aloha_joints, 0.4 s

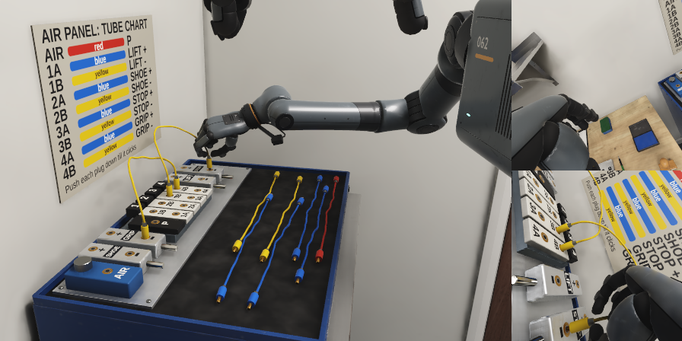R joints -6 50 0 105 36 -32 -17, 596 -469 74, 48 -32 -82, 83 45 32, 3, tips 18 32 108, 25 60 109, 6 44 75, -13 40 67. L joints 71 128 -44 114 -63 73 -164, 421 332 441, 0 0 -100, -100 0 0, 96, tips 17 13 122, 29 -106 123, 6 -107 125, -18 -107 121. Torso joints 796. Base. Camera 460 652 453, 1 -94 -35, -100 -1 0
[1.243, 2.235, -0.775, 1.987, -1.106, 1.269, -2.870, 1.00, 0.017, 0.013, 0.122, 0.029, -0.106, 0.123, 0.006, -0.107, 0.125, -0.018, -0.107, 0.121, -0.108, 0.871, -0.005, 1.829, 0.622, -0.558, -0.296, 0.04, 0.018, 0.032, 0.108, 0.025, 0.060, 0.109, 0.006, 0.044, 0.075, -0.013, 0.040, 0.067, 0.796, 0.000, 0.000, 0.000]

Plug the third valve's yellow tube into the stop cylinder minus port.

[1.242, 2.233, -0.774, 1.987, -1.107, 1.269, -2.869, 1.00, 0.017, 0.013, 0.122, 0.029, -0.106, 0.123, 0.006, -0.107, 0.125, -0.018, -0.107, 0.121, -0.108, 0.869, -0.008, 1.820, 0.624, -0.550, -0.301, 0.00, 0.018, 0.038, 0.108, 0.025, 0.052, 0.109, 0.006, 0.044, 0.075, -0.013, 0.041, 0.067, 0.796, 0.000, 0.000, 0.000]
